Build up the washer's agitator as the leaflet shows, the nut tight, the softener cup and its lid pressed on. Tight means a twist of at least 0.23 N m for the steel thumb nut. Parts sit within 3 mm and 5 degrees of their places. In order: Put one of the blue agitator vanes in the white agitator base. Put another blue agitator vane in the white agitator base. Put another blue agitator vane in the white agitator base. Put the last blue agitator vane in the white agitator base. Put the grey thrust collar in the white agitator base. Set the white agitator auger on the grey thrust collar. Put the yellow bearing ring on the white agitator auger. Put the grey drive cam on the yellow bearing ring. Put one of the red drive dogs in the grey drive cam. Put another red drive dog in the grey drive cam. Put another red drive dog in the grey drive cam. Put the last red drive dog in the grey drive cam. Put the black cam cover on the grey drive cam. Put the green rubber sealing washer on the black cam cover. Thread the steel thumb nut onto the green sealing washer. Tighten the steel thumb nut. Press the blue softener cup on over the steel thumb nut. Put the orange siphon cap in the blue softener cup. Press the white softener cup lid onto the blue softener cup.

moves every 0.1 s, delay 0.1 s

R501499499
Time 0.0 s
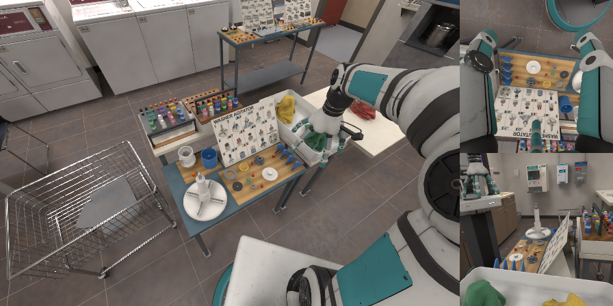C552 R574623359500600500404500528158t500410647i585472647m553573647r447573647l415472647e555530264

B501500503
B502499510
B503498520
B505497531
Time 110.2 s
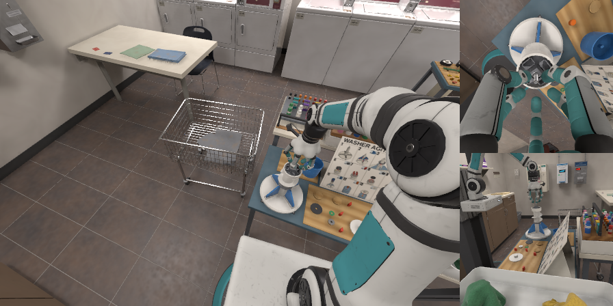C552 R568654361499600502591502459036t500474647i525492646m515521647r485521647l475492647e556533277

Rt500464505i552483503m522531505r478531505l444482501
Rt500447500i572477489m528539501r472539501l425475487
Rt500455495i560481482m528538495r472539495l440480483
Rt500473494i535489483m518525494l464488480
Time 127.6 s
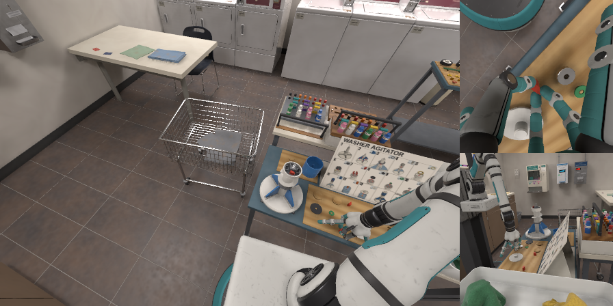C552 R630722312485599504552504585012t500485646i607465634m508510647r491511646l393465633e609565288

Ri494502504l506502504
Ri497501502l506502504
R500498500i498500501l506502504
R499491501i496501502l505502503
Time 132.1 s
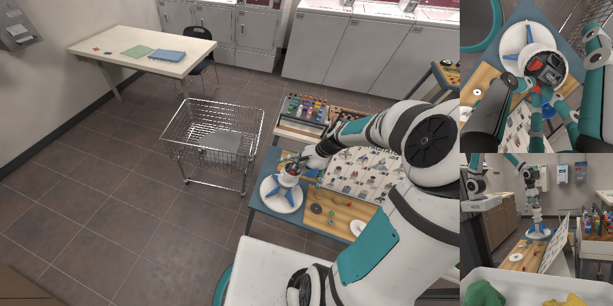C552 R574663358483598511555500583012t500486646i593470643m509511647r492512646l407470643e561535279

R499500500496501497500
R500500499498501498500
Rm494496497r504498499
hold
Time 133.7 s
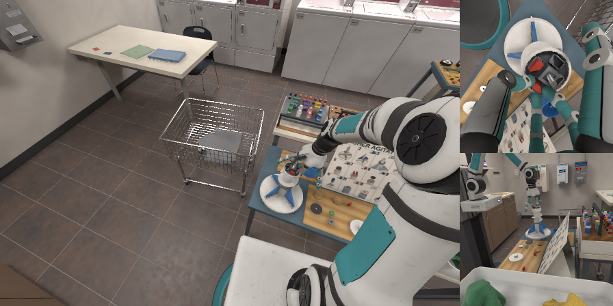C552 R574663358487599508556501583019t500483646i594469643m511514647r489515647l406470643e561535279

R503483498t500498501m502503500r499502500
R508485497t500496501i510497493m502503500r498503500l490497493
R517491497i508498494l492498495
R532497496499501501500t500497500i507498495l493498495
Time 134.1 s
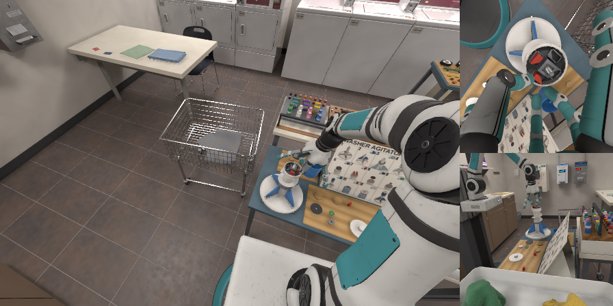C552 R578658358487599508556501583026t500479647i606465634m513517647r488517647l393465634e561534276

R544501495i506498495l495498496
R549505494500501500500l497499497
R549510493l497499497
R548516492500501500500
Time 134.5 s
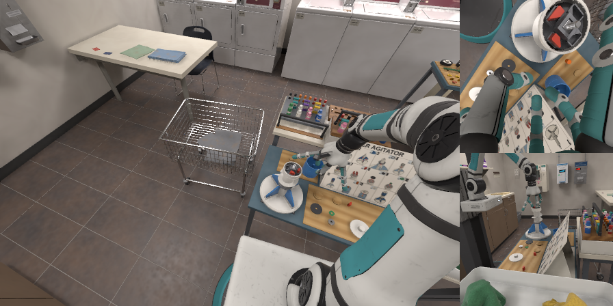C552 R595659356486599507557502582028t500478647i612464630m513517647r487518647l389464631e566535279

R545522491500502500500l497499497
R540529489
R536534489499501499500
R533538489499502499500
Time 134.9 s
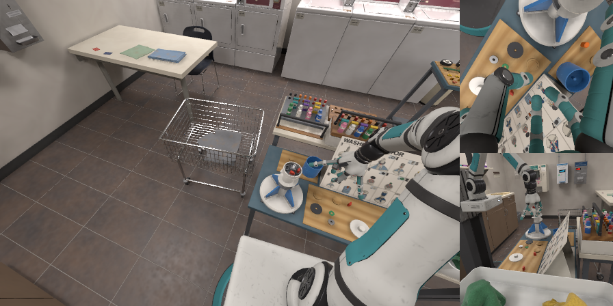C552 R614671352485599507559503581028t500478647i612463629m513517647r487518647l389464631e577541285

R531540490
R532539491
R533538491500501500500
R536536490500502500500
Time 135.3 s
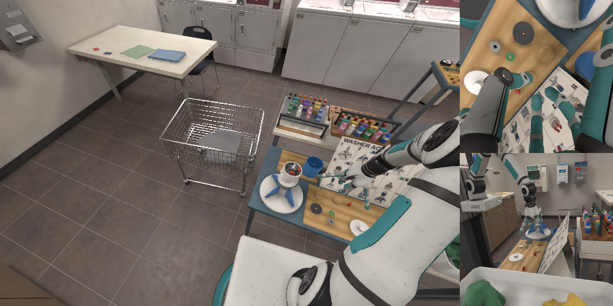C552 R629689348485599506560504580028t500478647i612463629m513517647r487518647l388464630e590551292

R538534490500502499500
R538533491
R535530493500501499500
R530525494
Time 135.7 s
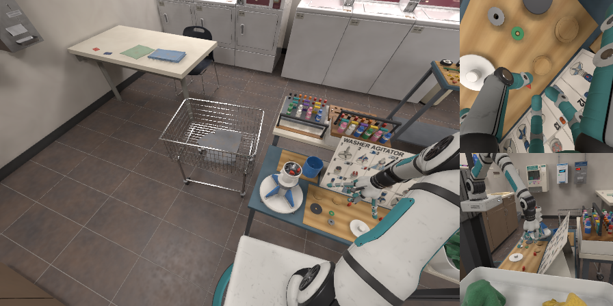C552 R646704344485599506562504578028t500478647i612463629m513517647r487518647l388464630e603564295

R522519496500501500500
R511514497
R502509498
R499504499
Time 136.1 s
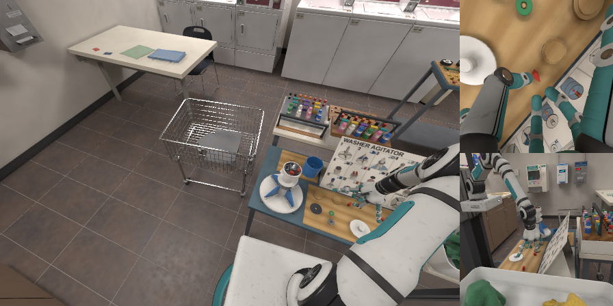C552 R654713343485599506563505578028t500478647i612463629m513517647r487518647l388464630e611575296

hold
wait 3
R499499500
R498499500
hold
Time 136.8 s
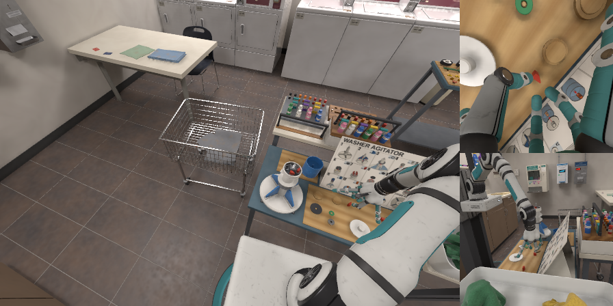C552 R654714343485599506563504578028t500478647i612463629m513517647r487518647l388464630e611575296

hold
R498510500500500499500
R497520500
R497520500
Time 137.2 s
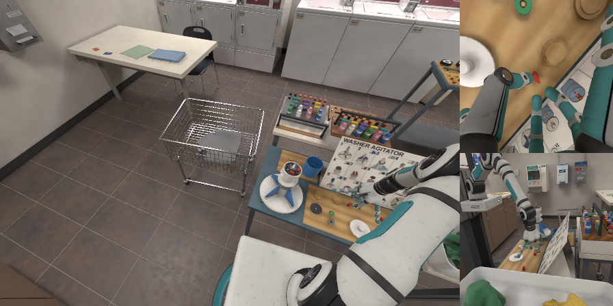C552 R653715343486599506563504578028t500478647i612463629m513517647r487518647l388464630e611576297

R497513500
R498506499
R499501499
hold
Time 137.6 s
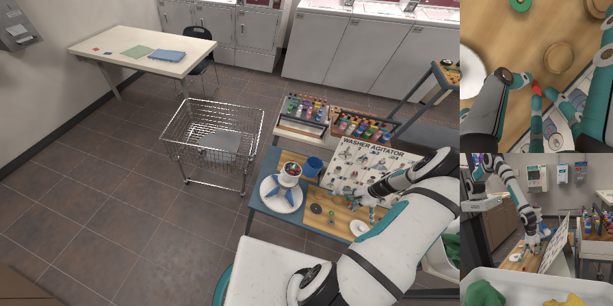C552 R652722343486599506563504578028t500478647i612463629m513517647r487518647l388464630e613580299

Rt500502500m498498500r501498500l499500499
Rt500505500m496495500r503495500
Rt500505500
Rt500505500m496495499r503495499
Rt500505500m496495499r504495499
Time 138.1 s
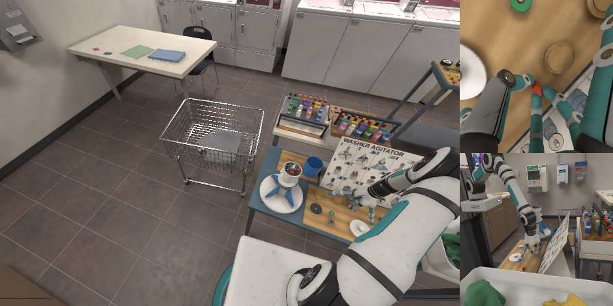C552 R652722343486599506563504578020t500482647i612463629m511514647r489515647l389464631e613580299

Rt500505500m496495500r503495500
Rt500501499m499499499r501499499
Rt500504497i498501502m497497497r502497497l499500499
Rt500506496i494502505m496496496r503497496l503501502
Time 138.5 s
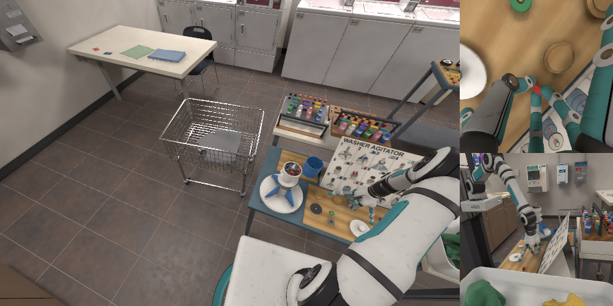C552 R652722343486599506563504578013t500485648i612463629m509511648r491512648l389464631e613580299

Rr504496497l505501504
Ri494502505l504501504
Ri494502505l502501502
Ri494502505
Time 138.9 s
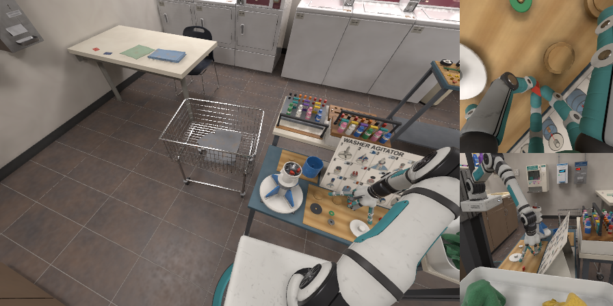C552 R652722343486599506563504578012t500486646i607465634m508511646r491511646l396466637e613580299

R499498500i494502504l502501501
R498491500500498500500i494502504r504497498
R496482501500495500500
R485475505500488499500i496501503l504501503
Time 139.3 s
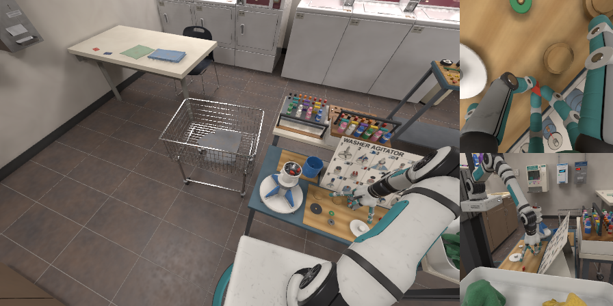C552 R652721344486599506562504578012t500486646i599468640m508511647r491511646l399467639e612579299

R473470509499481499500i497501502l506501503
R467465512499477500500
R465463512499475501500i500500499l502501501
R466463512499475501500i500500499l502501501
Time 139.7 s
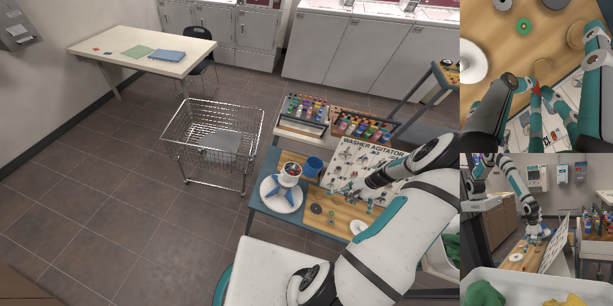C552 R642708347486599502540504592012t500486646i595469643m508511647r491511646l404469642e604569299

R467463513499476501500i499500500
R468463512499476502500
R468462511499476502500
R469461510499477503500
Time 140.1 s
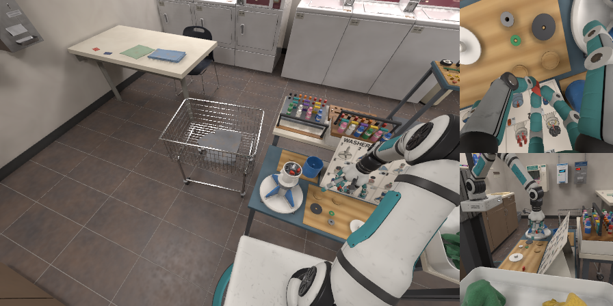C552 R626689353485599494498506600012t500486646i594469642m508511647r491511646l406469643e589556298

R470459510499478503500
R469459510499479503500
R468460511499479504500
R466462511499479504500
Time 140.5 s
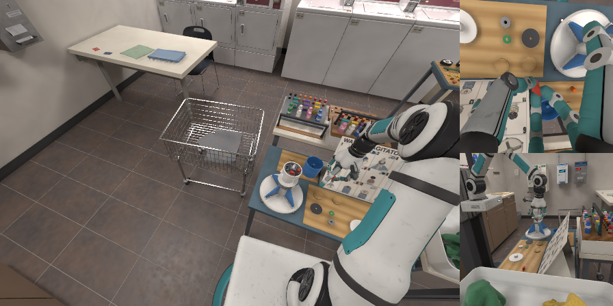C552 R614674357485598488468506594012t500486646i594469642m508511647r491511646l406469643e581550296

R463464510499480504500
R460470509499481504500
R457477509499481504500i499500501r505497497
R454487510499482505500
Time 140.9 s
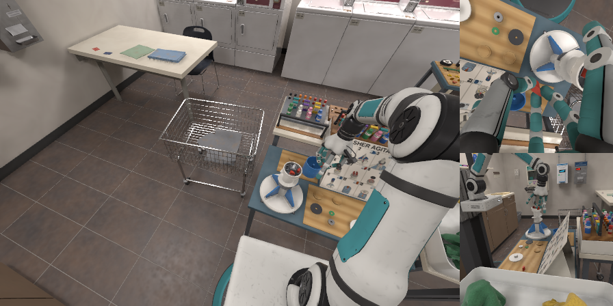C552 R595657363484597481437505577012t500486646i594469642m508511647r491511646l406469643e570544294

R453496510500483505500
R458504508500485504500
R466507505500488504500
R479509502500493503500
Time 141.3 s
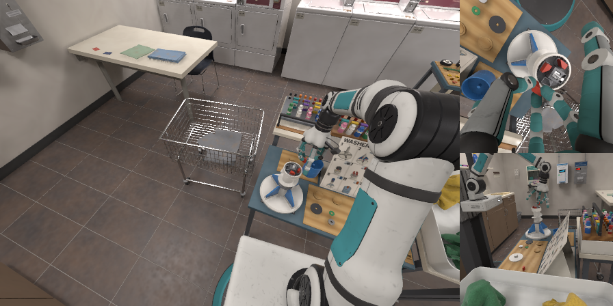C552 R577656367484596477421502561012t500486646i593469643m508511647r491511646l406469643e564544296

R490511500500497502500
R497512499
R500510498
R501505498
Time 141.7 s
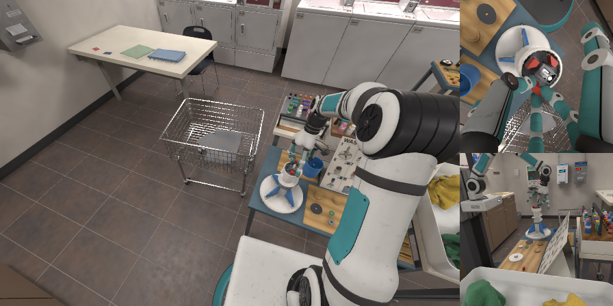C552 R571661368483595475416500555012t500486646i593469643m508511647r491511646l406469643e563546299

hold
hold
Rt500504498m495496497r505498498
hold
hold
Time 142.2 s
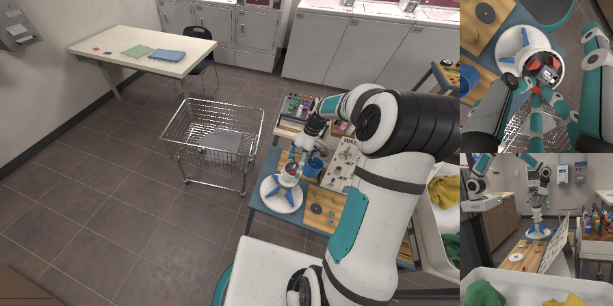C552 R571662367483595475417499555012t500486646i593469643m508511647r492512646l406469643e563546299

R502499498
hold
hold
R500499499500499500500
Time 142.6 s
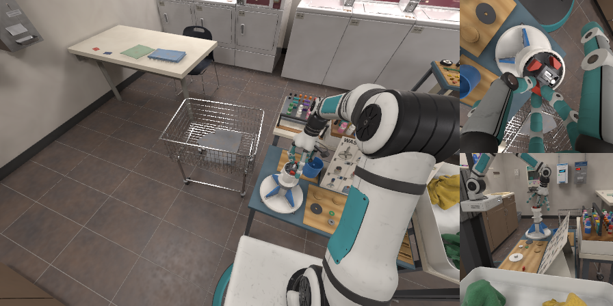C552 R571662367483595475417499555012t500486646i593469643m508511647r492512646l406469643e563546299

hold
R501500499501500499500
R501500499502502499500
R500500498503503498500
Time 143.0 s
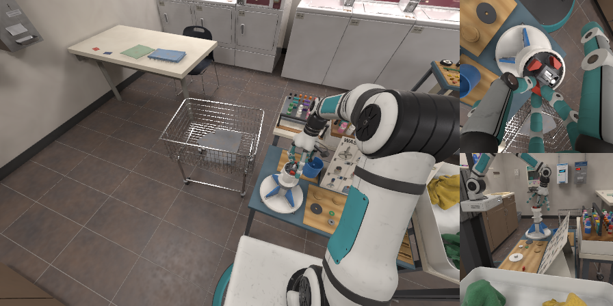C552 R571663367484596476416500555012t500486646i593469643m508511647r492512646l406469643e563546299

R500500498503503498500
R501500498503502498500
R502501499503501497500
R501501499504500496500
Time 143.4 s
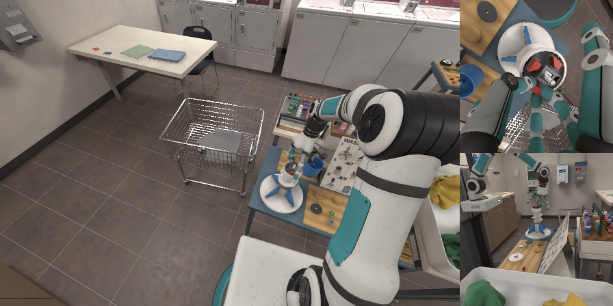C552 R571663367486597481419500558012t500486646i593469643m508511647r492512646l406469643e562544297

R499501498505499495500
R499500498505500495500
R499501498503500496500
R499500499502500498500
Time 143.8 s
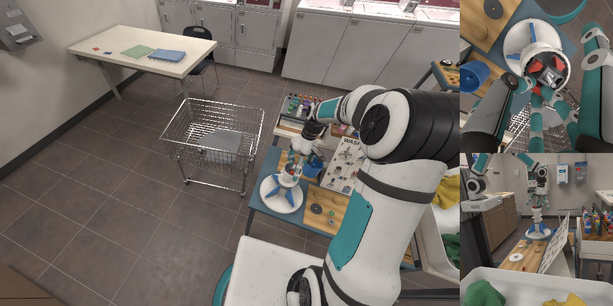C552 R571664367493599487419502558012t500486646i593469643m508511647r492512646l406469643e560542294

R500500499501500499500
Rt500503499m495497497r504497498
hold
Rm494497497r504497498
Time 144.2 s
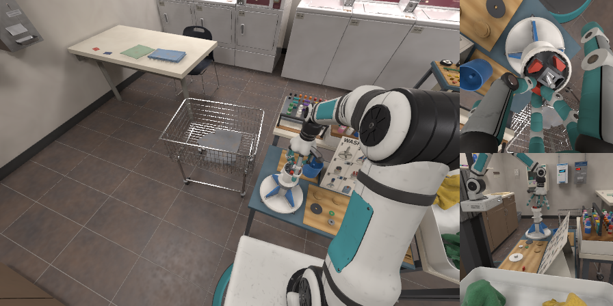C552 R571664367495599488418502558011t500487646i593469643m508510646r492511646l406469643e560542294

Rt500503498m495497497r503498498
Rt500501499m498499499r501499499
Rt500499500m500500499r500501500
Rm500501500
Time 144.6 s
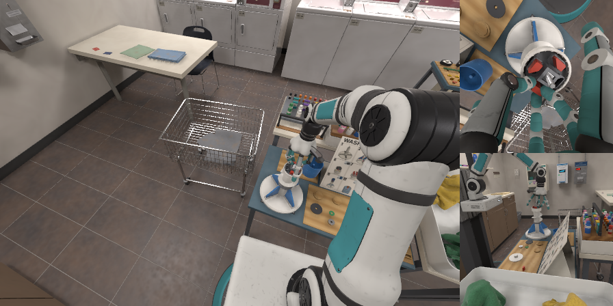C552 R571664367495599488418502558013t500485646i593469643m509511646r491512646l406469643e560542294

Rt500499500m500501500r500501500
Rt500499500m500501500r499502500
Rt500498500m501502500r498503500
Rt500498500m501503500
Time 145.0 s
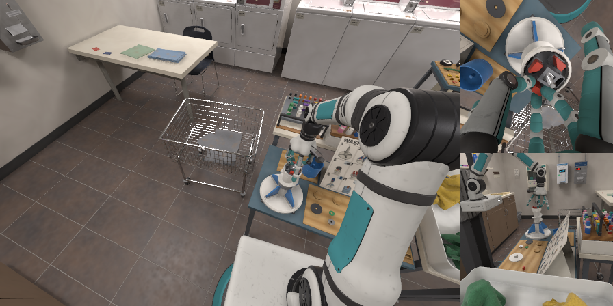C552 R571664367495599488419502558015t500484647i593469643m509511646r491512646l406469643e560542294

Rm502503500r499503500
Rm501502500
R501498499m501500500r499502501
R501491499m500499500
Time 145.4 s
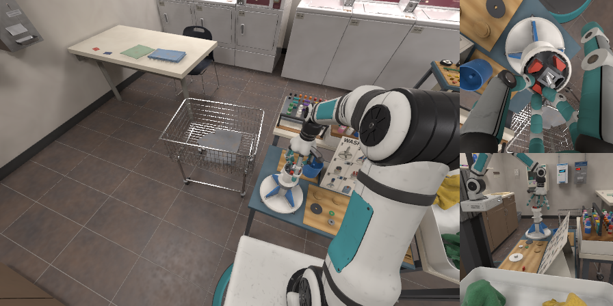C552 R571664367495599488419502558019t500482647i593469643m511514646r490515646l406469643e560542294

R501482498t500498500m501501500
R503478497500503499500t500496500i509497494m502504500r498502500l491497494
R508478497500507498500i513496492l488496492
R519481493501512498500i513496491l488496492
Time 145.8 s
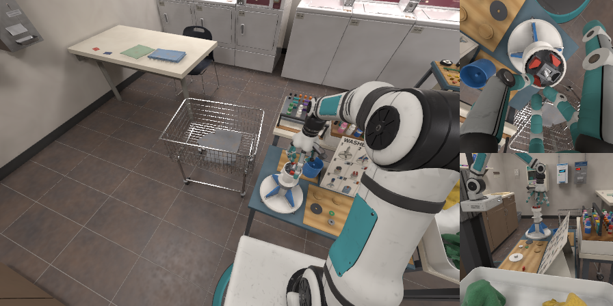C552 R572657367495599488421503561024t500480646i597468641m512516646r488517646l402468640e559540290

R530486487502516497500t500499500i511497492l491497493
R539496482502519496500i504499496l493498494
R544505479502520496500i507498494l495498495
R545513479502520496500i506498494l496499497
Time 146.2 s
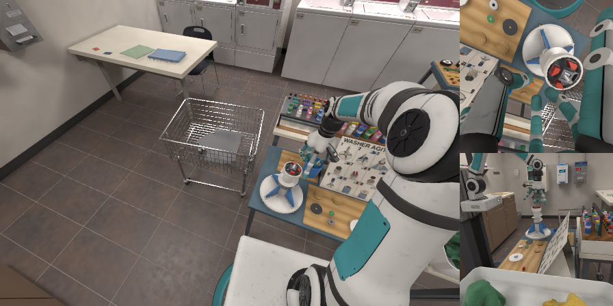C552 R586653361498600492439505579027t500478646i607465634m513518646r487518646l390464631e562537284

R545518479502520496500i505498495
R545522480502519496500i504499496
R544524480503518497500
R543525479503517497500
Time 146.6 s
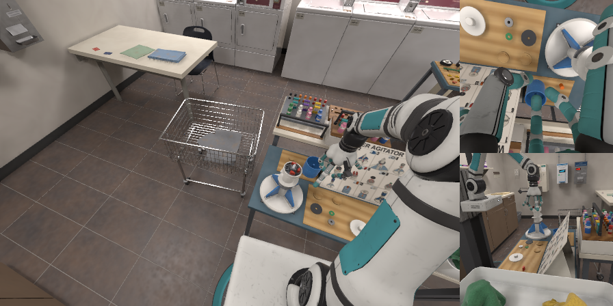C552 R606662353501600496466504594027t500478646i610464632m513518646r487518646l387463629e568537283

R542526479502515497500
R541527481502514497500
R541528483502514497500
R541528484503513498500
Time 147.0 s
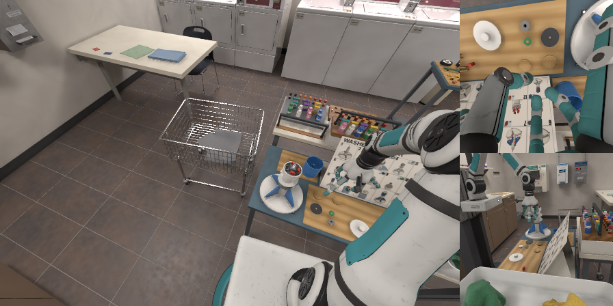C552 R625675344504600499489502599027t500478646i610464631m513518646r487518646l387463629e578541285

R541527484503511498500
R541527482502510498500
R542528482502510498500
R542527482502509498500
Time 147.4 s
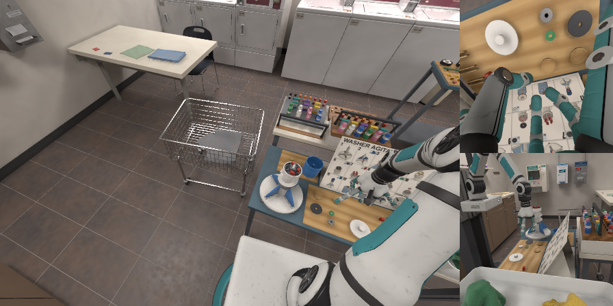C552 R643687337505600501507498600027t500478646i611464631m513518646r487518646l387463629e590548288

R542524483501507498500
R543523484501506499500
R543524486501505499500
R543524486501504499500
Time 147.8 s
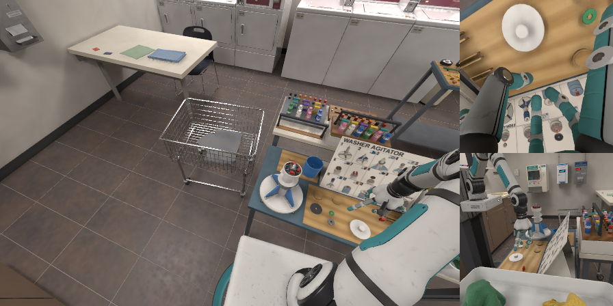C552 R663699330507600502518496598027t500478646i610464631m513518646r487518646l387463629e603558288

R542523486501504499500
R537521487
R530517490
R519513494
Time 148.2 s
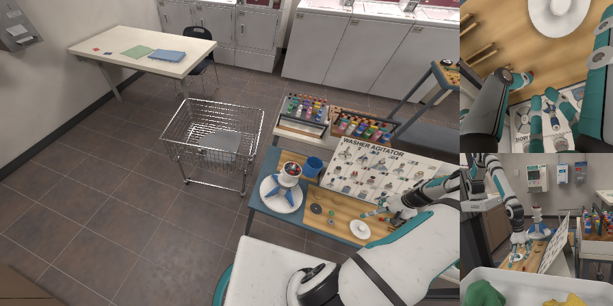C552 R682710324507600503522496597027t500478646i610464631m513518646r487518646l387463629e617574287

R508510497500501499500
R501506499
hold
hold
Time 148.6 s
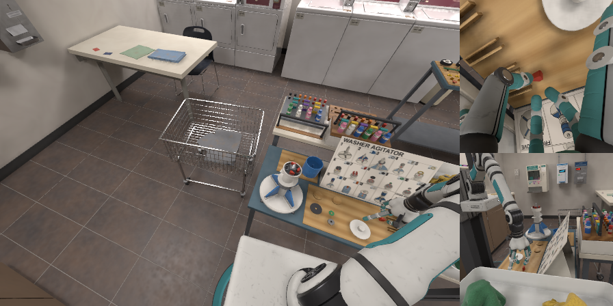C552 R684714324508600503523495597027t500478646i611464631m513518646r487518646l387463629e619577287

hold
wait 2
R498498500
hold
hold
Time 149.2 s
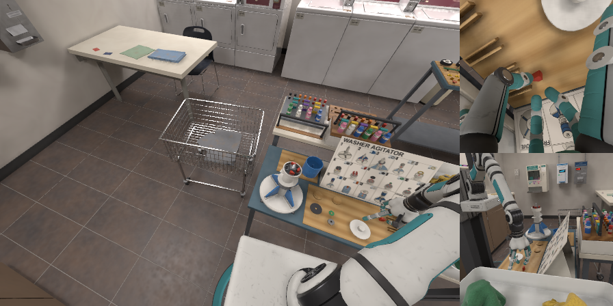C552 R684713324508600503523495597027t500478646i611464631m513518646r487518646l387463629e619577287

hold
R501506501501501500500
R503513501501503499500
R503515501
R502513501
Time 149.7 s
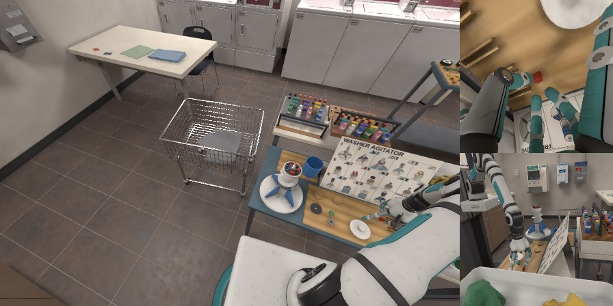C552 R685717324508600503525495597027t500478646i611464631m513518646r487518646l387463629e620579287

R501511500500500500500
R500508499
hold
hold
